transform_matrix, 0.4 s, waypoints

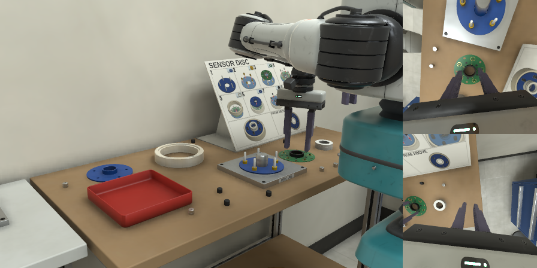R 419 -421 972, 0 0 -100, -29 -96 0, 22. L 412 -146 874, 0 0 -100, 93 37 0, 49. Base. Camera -253 765 1236, 74 -61 -29, -63 -77 0
right matrix: 0.958 -0.287 0.001 0.419 -0.287 -0.958 0.002 -0.421 0.001 -0.002 -1.000 0.972; gripper: 0.022
left matrix: -0.374 0.928 0.002 0.412 0.928 0.374 0.004 -0.146 0.003 0.003 -1.000 0.874; gripper: 0.049
base: 0.000 0.000 0.000

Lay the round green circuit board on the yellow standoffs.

right matrix: 0.961 -0.275 0.002 0.419 -0.275 -0.961 0.001 -0.420 0.001 -0.001 -1.000 0.972
left matrix: -0.382 0.924 -0.001 0.412 0.924 0.382 0.000 -0.146 0.001 -0.001 -1.000 0.856
